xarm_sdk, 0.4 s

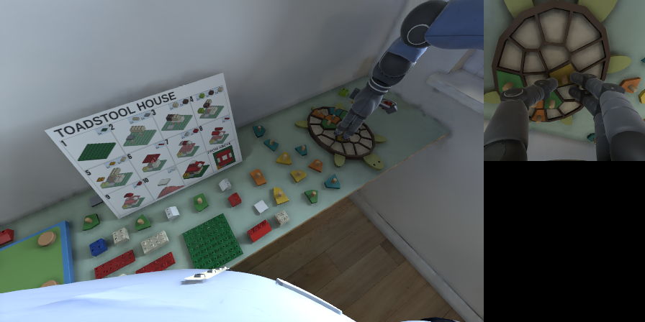R 730 -227 48, -2 14 -99, -93 36 6, 21, tips 0 -24 177, 15 20 179, -15 19 178. Base. Camera 127 10 612, 56 13 -82, 22 -97 -1
arm.set_servo_cartesian([729.8, -226.8, 47.7, 176.3, 7.0, -111.6])
arm.set_gripper_position(115)
arm.move_thumb(0.0, -23.7, 176.7)
arm.move_index(15.2, 19.7, 178.5)
arm.move_middle(-15.2, 19.2, 178.1)
base.move(0.0, 0.0, 0.0)

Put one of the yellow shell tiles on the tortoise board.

arm.set_servo_cartesian([731.5, -227.7, 68.7, 176.2, 7.0, -111.1])
arm.set_gripper_position(103)
arm.move_thumb(0.0, -22.0, 176.9)
arm.move_index(15.2, 20.0, 178.6)
arm.move_middle(-15.2, 19.4, 178.1)
